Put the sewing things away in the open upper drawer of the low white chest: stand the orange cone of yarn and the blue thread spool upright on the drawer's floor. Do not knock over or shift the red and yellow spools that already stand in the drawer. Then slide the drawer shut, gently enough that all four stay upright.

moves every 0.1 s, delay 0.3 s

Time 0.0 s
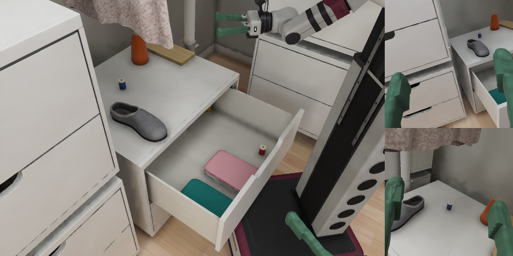C546 R519622480400507502502506600100e613576458 L529622307434507575575497566100e597573293

hold
R494504501501499498500
R485511503502498495500
R474518506503497492500
R466524508503497489500
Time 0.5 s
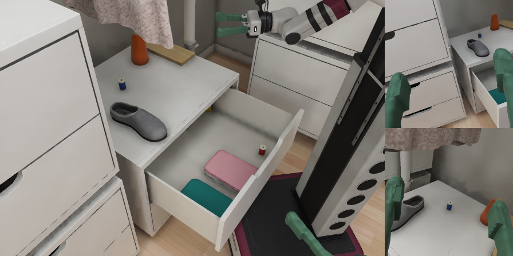C546 R518622480400507501502506600100e613576458 L529622307434507575575497566100e597573293

R461527508503497487500
R460529508502498486500
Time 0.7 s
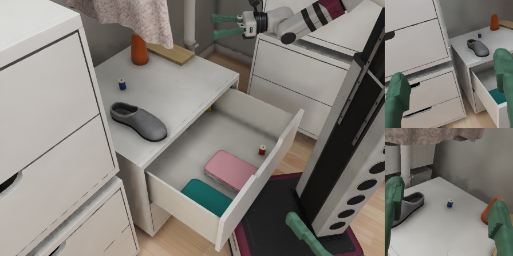C546 R514625481401512500500504600100e611577460 L529622307434507575575497566100e597573293

R461528509502499486500
R461527509501501486500
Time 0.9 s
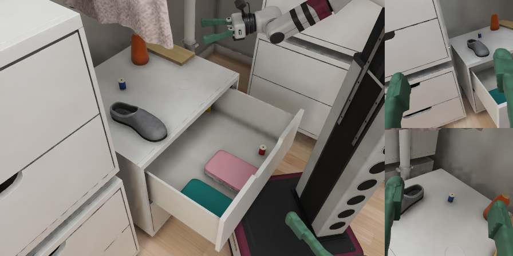C546 R506631483402520497498502600100e605580464 L529622307434507575575498566100e597573293

R461527509501502486500
R461527509501503486500
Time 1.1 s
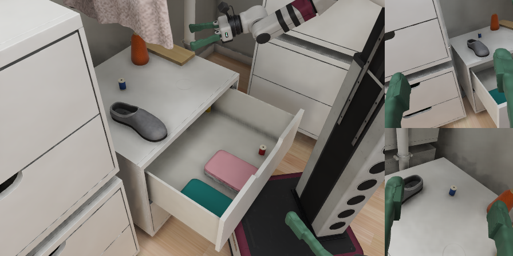C546 R496637484405530496496501600100e597584467 L529622307434507575575498566100e597573293

R460527509500505486500
R460527509500506487500
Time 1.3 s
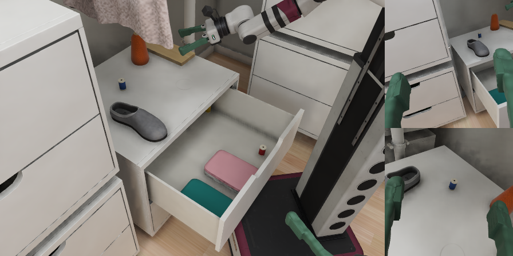C546 R488643486408540497497501600100e587586469 L529622307434507575575498566100e597573293

R462525508500507487500
R466522507500507487500
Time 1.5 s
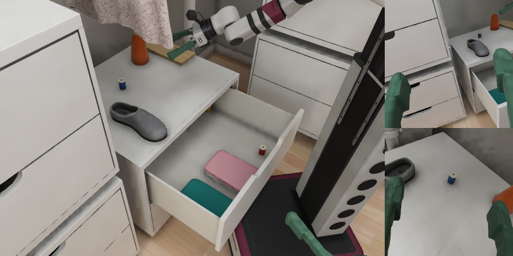C546 R479650489413549499500501600100e576588470 L529622307434507575575498566100e597573293

R474517505500506489500
R484511503499504492500
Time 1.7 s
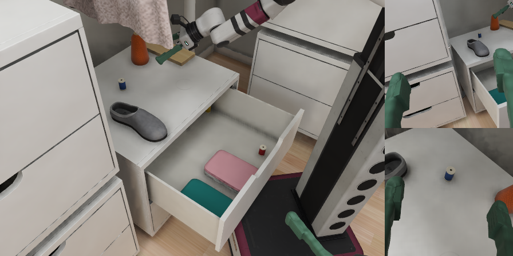C546 R470655491418557503504501600100e563589469 L529622307434507575575497566100e597573293

R492506501499503495500
R497503500500501497500
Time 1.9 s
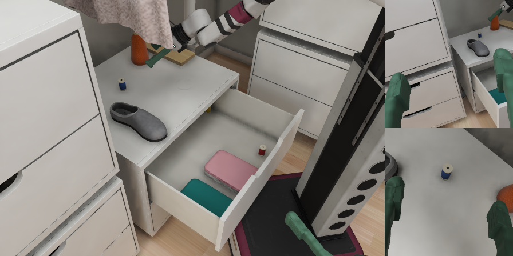C546 R462660492424564507510500600100e550587468 L529622307434507575575497566100e597573293

hold
hold
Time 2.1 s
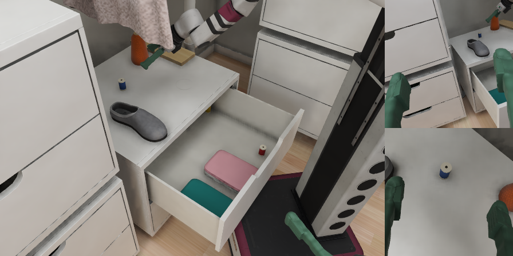C546 R459662493427568509512500599100e541585466 L529622307434507575575497566100e597573293

hold
L500501500
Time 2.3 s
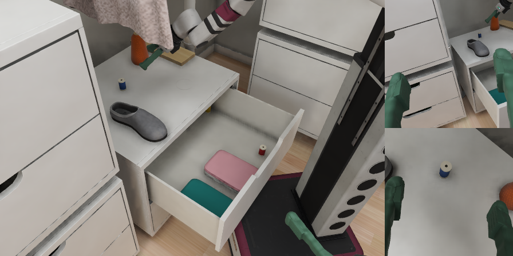C546 R459662493429569509513500599100e538584465 L529622307434507575575497566100e597573293

R500499500e506504503 L500503500
Re510507506 L500504500
R500500501e510508507 L500505500e501506500
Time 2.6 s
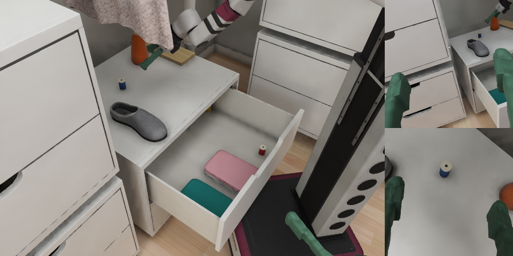C546 R459662493429569509513500599100e538584465 L529622307434507575575497566100e597573293

R500500501e508507507 L501505500e501506500
Re506505505 L500504500e500504500
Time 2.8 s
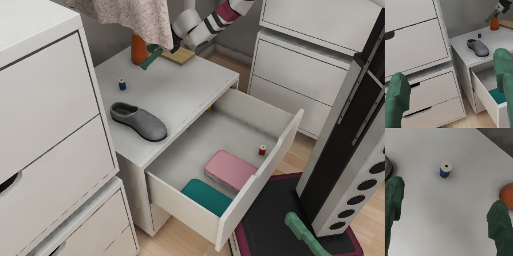C546 R459662493429570509513500599100e539585466 L529623307434507575575497566100e596573293

L500502500
hold
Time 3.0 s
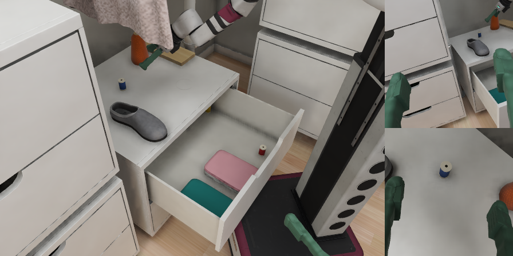C546 R459662493429569509513500599100e541586468 L529624307434507575575497566100e596575293

hold
R500500500500500499500
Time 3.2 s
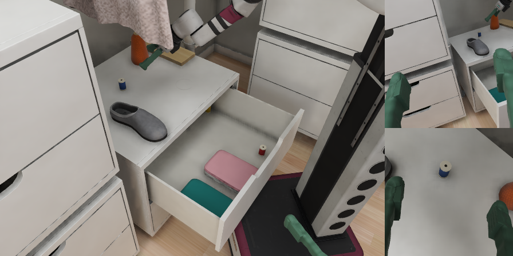C546 R459662493429569509513500599100e542588469 L529625307434507575575497566100e597576293

R500499500500500498500
R500499500499500497500
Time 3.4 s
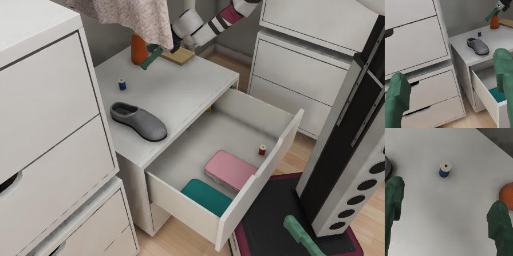C546 R459662493429570509513500599100e542588469 L529625307434507575575497566100e597576293

R501500500499500496500
R500499499499500495500
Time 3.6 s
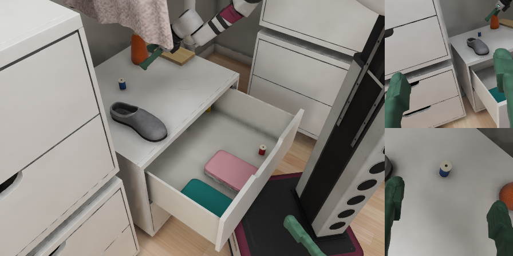C546 R459662493429570509513500599100e542587469 L529625307434507575575497566100e597576293

R500499499499500494500
R501500500498500492500
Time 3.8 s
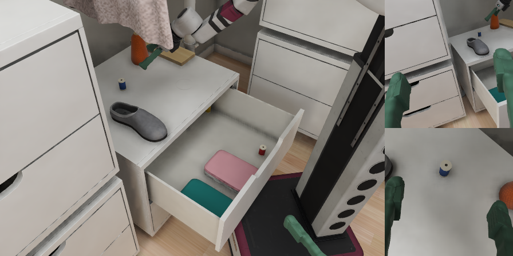C546 R459662493431572509513500599100e542587471 L529625307434507575575497566100e597576293

R502500500498500490500
R502499500498500488500
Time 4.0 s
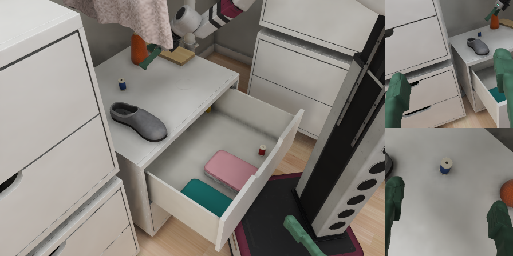C546 R459662493433574509513500599100e541585474 L529625307434507575575497566100e597576293

R502499501498501487500
R501498501498501489500
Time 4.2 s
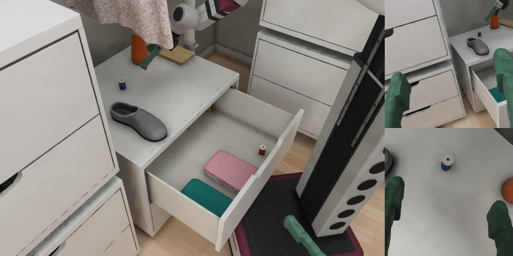C546 R459662493438578508513500599100e540583477 L529625307434507575575497566100e597576293

R501499500499500492500
hold
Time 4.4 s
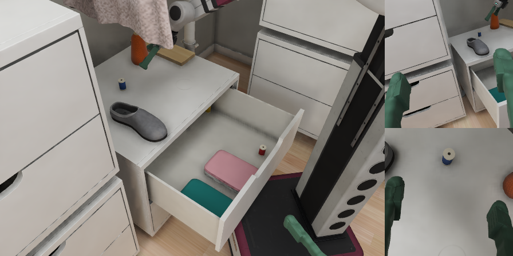C546 R460662493445583508514500599100e538581479 L529625307434507575575497566100e597576293

hold
hold
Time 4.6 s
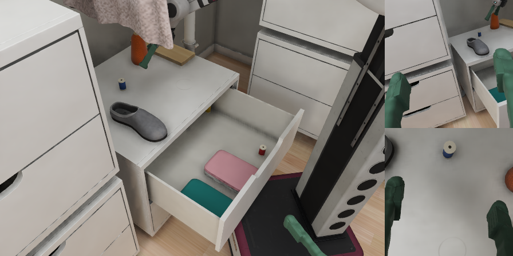C546 R460662493452587507515500599100e534579480 L529625307434507575575497566100e597576293

L500501500
R500499499 L500502500
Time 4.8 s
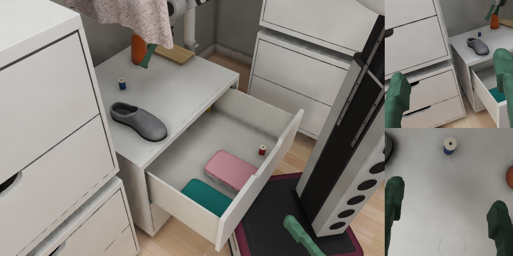C546 R460661493455589507514500599100e533578480 L529625307434507575575497566100e597576293

Re504504504 L500504500e501504500
Re505507505 L500506500e502506499
Re505507506 L500506500e502507499
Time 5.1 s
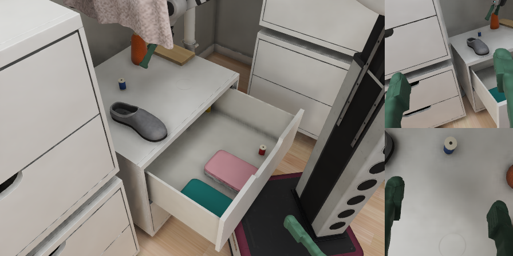C546 R460661493455589507514500599100e533578480 L529625307434507575575497566100e596576293

R500499501e505508506 L500507500e501508499
Re505509507 L500510500e500510500
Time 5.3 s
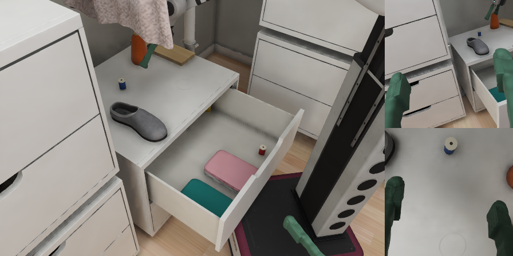C546 R460661493455589507514500599100e534579480 L529626307434507575575498566100e596577293

Re506510507 L500511500e500512500
Re506511507 L500512500e501513500
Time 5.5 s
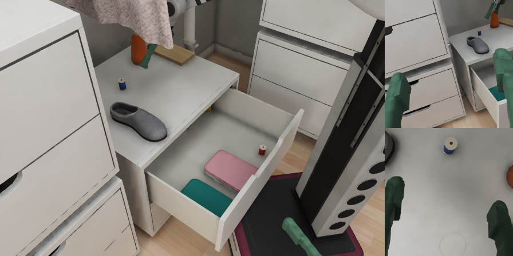C546 R460661493455589507514500599100e535581482 L529627307434507575575497566100e596578293

Re506512508 L500514500e501514500
Re505512508 L500515500e501515500
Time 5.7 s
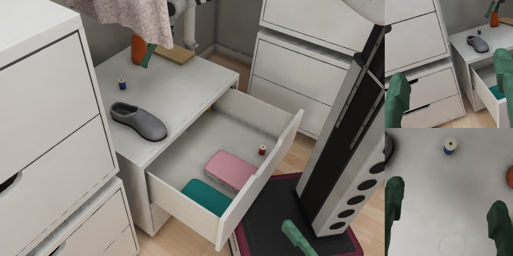C546 R460661493455589507514500599100e537583483 L529630307434507575575497566100e596580293

R500500499499500499500e505513508 L500516500e501516500
Re505513509 L500517500e501517500
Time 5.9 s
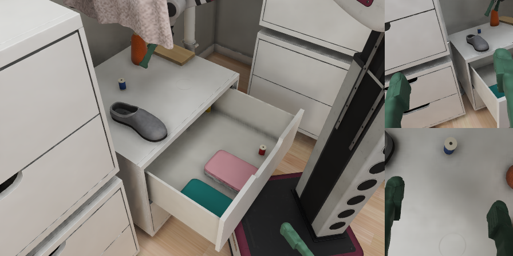C546 R460661493455589507514500599100e538585485 L529632307434507575575497566100e596583293

R500500500500500500500e505513509 L500518500e501518500
Re504513509 L500519500e500519500
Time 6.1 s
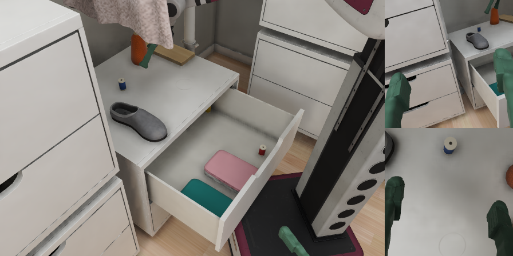C546 R460661493455589507514500599100e540588487 L529636307434507575575497566100e596587293

Re503513509 L500519500e500519500
Re503513509 L500520500e499520500
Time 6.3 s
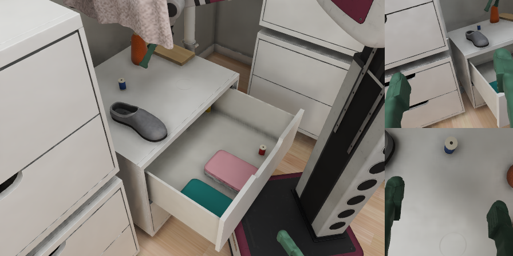C546 R460661493455589506514500599100e541591489 L529640307434507575575497566100e597591293

Re502512509 L500521499e499520500
R499499500e501512509 L500522499e498521500
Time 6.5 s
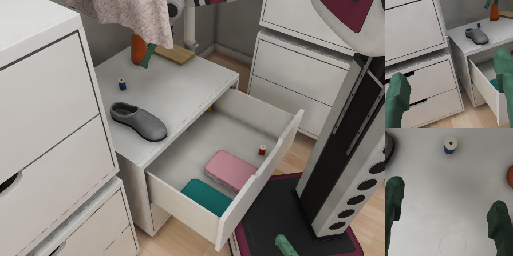C546 R460661493455589507515500599100e542594491 L529644307434507575575497566100e596595293

Re501512509 L500522500e499521501
Re500511509 L500522500e499521501
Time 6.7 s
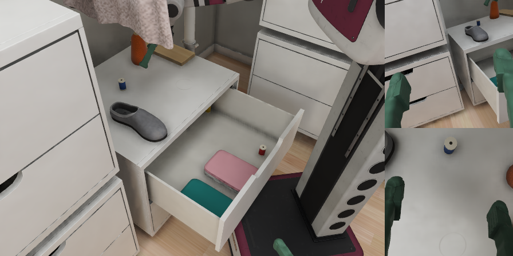C546 R460661493455589507514500599100e543597493 L529649307434507575575497566100e596599293

Re500511508 L500522500e498521501
Re500510508 L500521500e498521501
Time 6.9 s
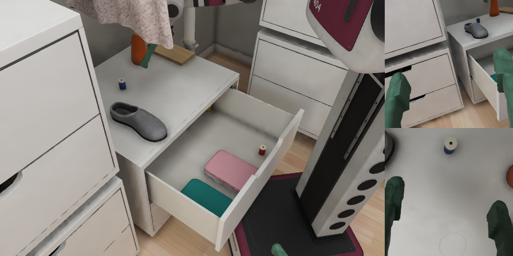C546 R460661493455589507515500599100e543600495 L529654307434507575575497566100e596604293

Re500510508 L500520500e500520500
Re499510508 L500519500e501520500
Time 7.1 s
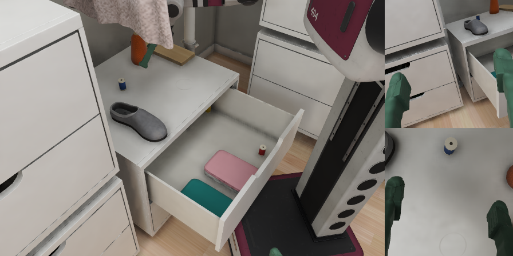C546 R460661493455589507514500599100e543602497 L529659307434507575575498566100e595609294

Re499510508 L500519500e501520500
Re499509507 L500520500e500520500
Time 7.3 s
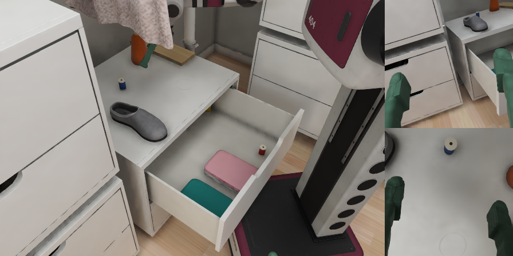C546 R460661493455589507514500599100e543605498 L529663307434507575575497566100e595614294

Re498509507 L500520500e499520500
Re498508507 L500519500e500519500
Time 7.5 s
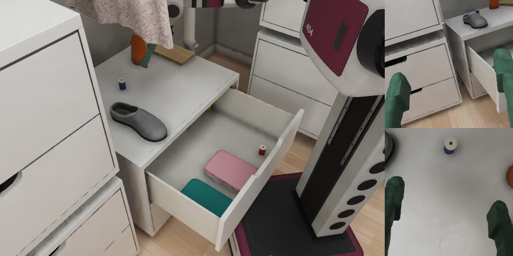C546 R460661493455589507514500599100e543607500 L529668307434507575575498566100e595618294

Re498508506 L500518500e501519500
Re498508506 L500519500e501519500
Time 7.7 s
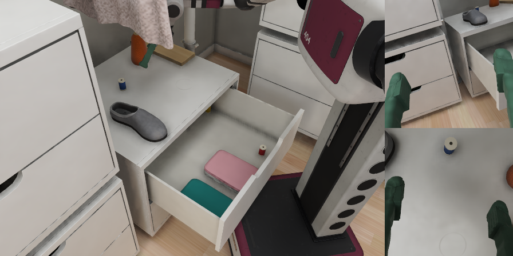C546 R460661493455589507514500599100e543609502 L529672307434507575575497566100e595623294

Re498508506 L500519500e501519500
R500501500e498508506 L500518500e502519499
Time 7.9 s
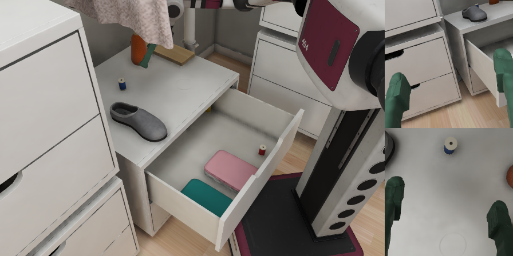C546 R460661493455589507514500599100e543611503 L529677307434507575575497566100e595627294

Re498508506 L500517499e503518499
Re497507505 L500516500e504518499
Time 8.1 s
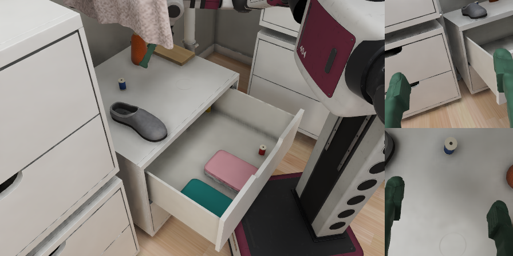C546 R460661493455589507514500599100e542613505 L529681307434507575575498566100e595631294

Re497506505 L500515500e504516499
Re498505504 L501514500e502514500
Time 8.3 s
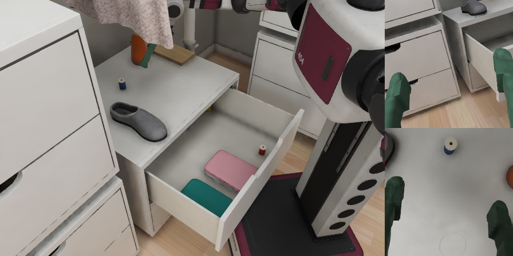C546 R460661493455589507514500599100e542614506 L529685307434507575575497566100e595635294

Re498504503 L500512500e500512500
Re498504502 L500511500e499511500
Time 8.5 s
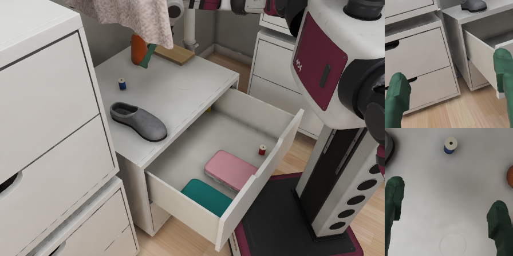C546 R460661493455589507514500599100e541616507 L529689307434507575575497566100e596639293

Re499504502 L500510500e500510500
R500501500 L500508500e500508500
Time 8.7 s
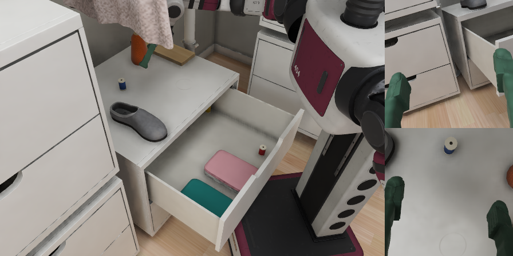C546 R460661493455589507514500599100e541617508 L529692307434507575575497566100e597643293

L500507500e500507500
L500506500e500505500
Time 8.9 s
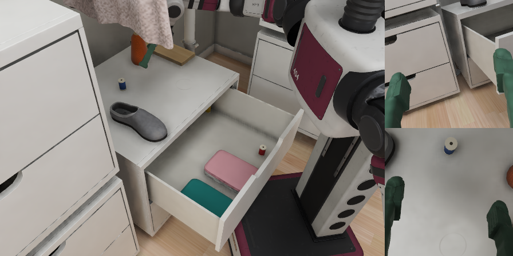C546 R460661493455589507514500599100e541618509 L529694307434507575575497566100e597645293

L500504500
hold
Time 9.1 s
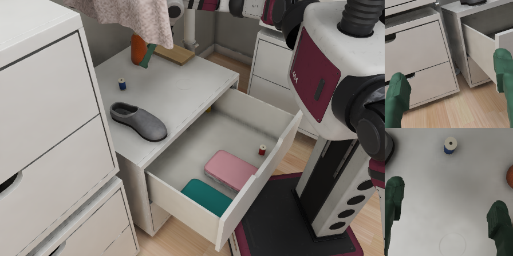C546 R460661493455589507514500599100e540619509 L529696307434507575575497566100e597647293

hold
hold
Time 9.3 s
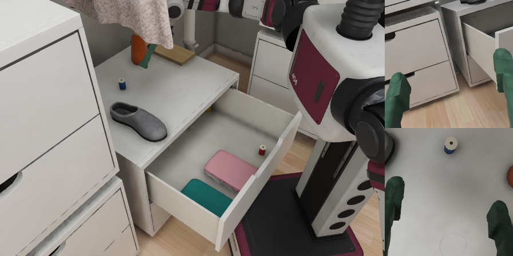C546 R460661493455589507514500599100e540619509 L529697307434507575575497566100e597648293

R495510504498502501460
R489521507496503502460
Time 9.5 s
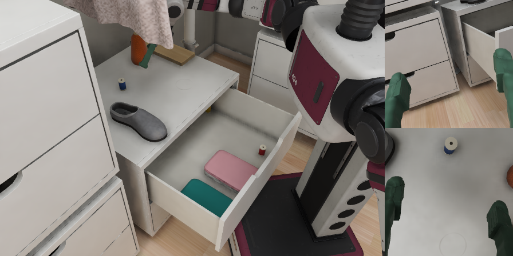C546 R460661493455589507514500599100e540619509 L529698307434507575575497566100e596649293

R483530508495504502460
R477535507496504502500
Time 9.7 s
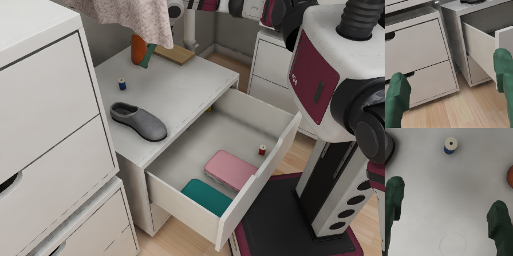C546 R460662493455589506515500599100e540619509 L529698307434507575575498566100e596649293

R470536504
R466532500502501500462
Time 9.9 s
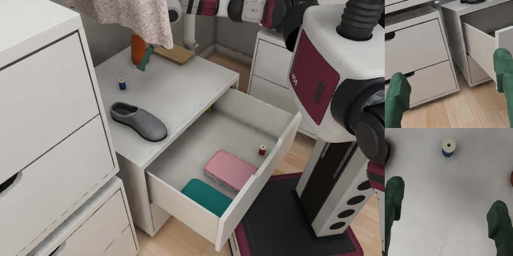C546 R457667495454589504517504598100e540622508 L529698307434507575575498566100e596649293

R464525495505499497500
R464518492506497496500
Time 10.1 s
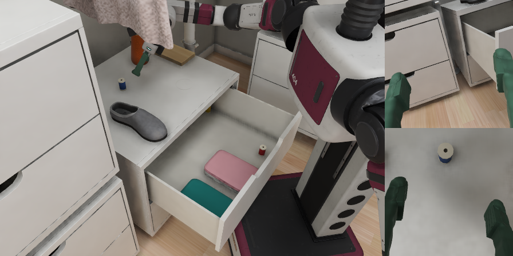C546 R451676496453588503520507598090e537628504 L529698307434507575575498566100e596649293

R473519495505498498500
R484522500
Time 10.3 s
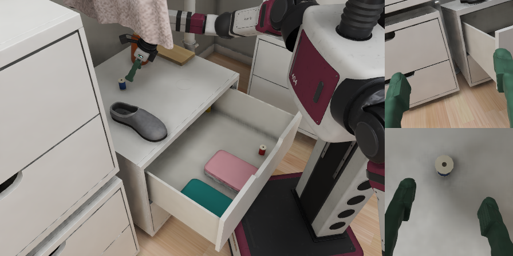C546 R443682496454589504520506598072e530632497 L529698307434507575575498566100e596649293

R491519502
R494513502 L500500501
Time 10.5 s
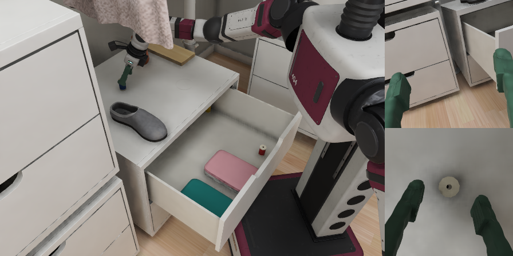C546 R435686494457590506518501598056e520632490 L529698307434507575575497566100e596649293

R497506501
R499501500
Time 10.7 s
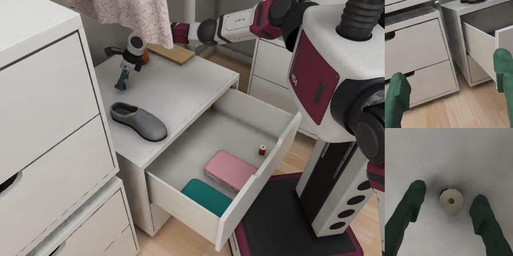C546 R433692495457590508518500598056e516631485 L529698307434507575575497566100e596649293

R500500500500500500500
hold
